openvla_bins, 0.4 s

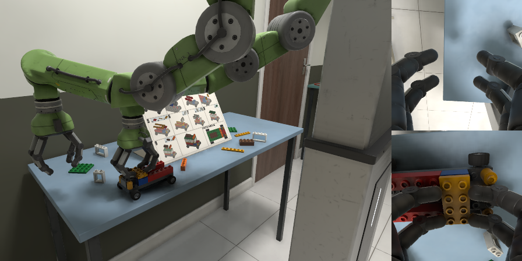R -178 130 755, 0 95 30, -75 20 -63, 26, tips 19 -22 130, 18 20 129, -18 21 130, -18 -20 130. L -372 92 684, 0 95 31, 69 -22 69, 45, tips 19 31 147, 18 -30 147, -18 -31 147, -18 30 147. Base. Camera 413, 0 -95 -31

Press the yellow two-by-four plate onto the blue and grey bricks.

129 130 129 128 128 128 47 128 128 128 128 128 128 128 128 128 128 128 128 128 128 128 128 128 128 92 128 128 128 128 128 128 128 128 128 128 128 128 128 128 128
